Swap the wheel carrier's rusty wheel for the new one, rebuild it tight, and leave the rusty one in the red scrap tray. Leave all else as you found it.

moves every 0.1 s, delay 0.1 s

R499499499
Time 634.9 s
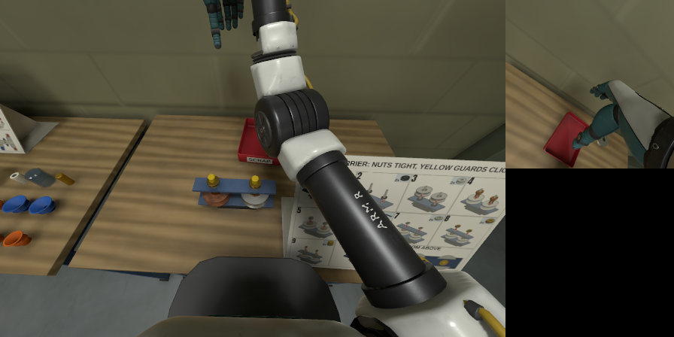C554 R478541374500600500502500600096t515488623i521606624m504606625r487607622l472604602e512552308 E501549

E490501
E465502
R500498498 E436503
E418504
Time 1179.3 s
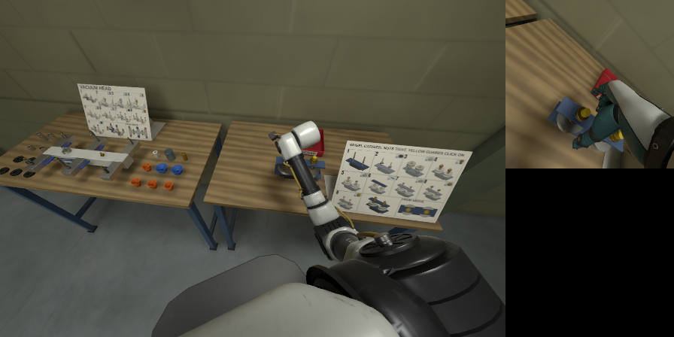C550 R537641387500600500509500600072t515488623i515606624m507544574r490540566l478539559e554628293 E478550

R494469499
R488469498
R478471496
R469475494
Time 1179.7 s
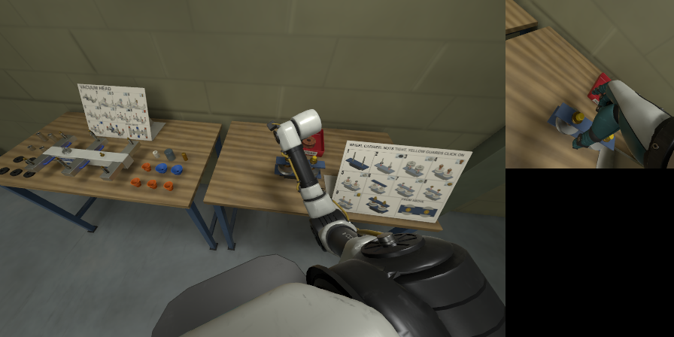C550 R535631387500600500509500600072t515488623i515606624m507544574r490540566l478539559e551626297 E478550

R463480492
R460484491
R459488490
R460491490
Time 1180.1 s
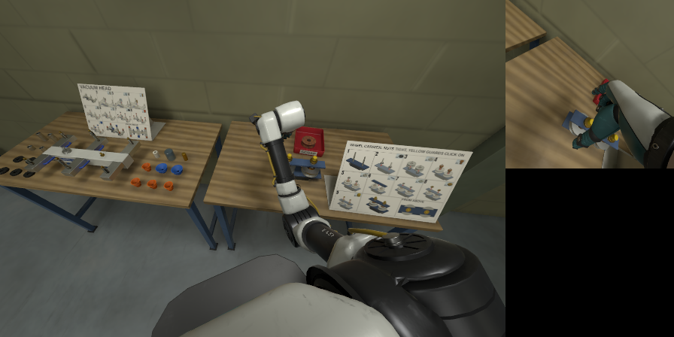C550 R521623384500600500509500600072t515488623i515606624m507544574r490540566l478539559e532625300 E478550

R462493491
R465495493
R469495494
R474497494
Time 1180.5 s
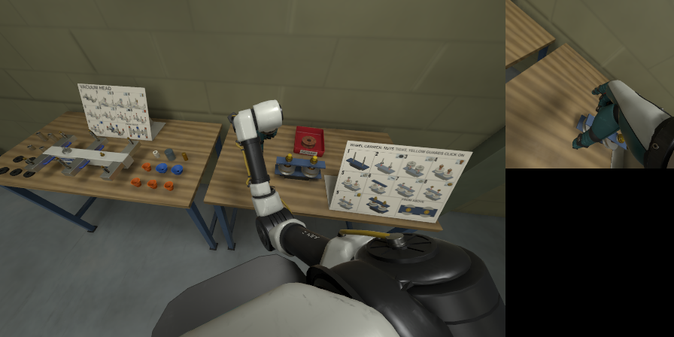C550 R504620380500600500509500600072t515488623i515606624m507544574r490540566l478539559e513623297 E478550

R485497495
R494498497
hold
hold
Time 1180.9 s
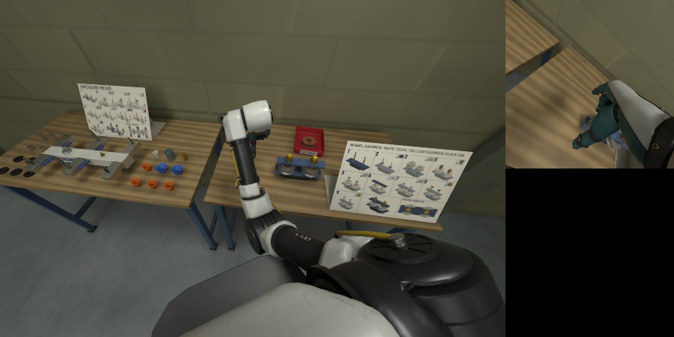C550 R499620379500600500509500600072t515488623i515606624m507544574r490540566l478539559e506621295 E478550

hold
hold
hold
hold
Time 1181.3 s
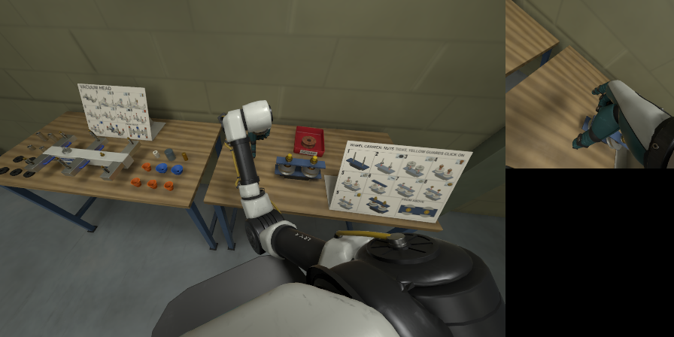C550 R499620379500600500509500600072t515488623i515606624m507544574r490540566l478539559e506621295 E478550

hold
hold
hold
hold
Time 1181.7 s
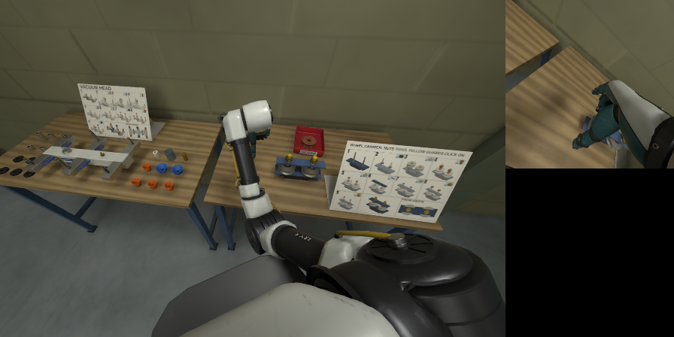C550 R499620379500600500509500600072t515488623i515606624m507544574r490540566l478539559e506621295 E478550

hold
hold
hold
hold
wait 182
done
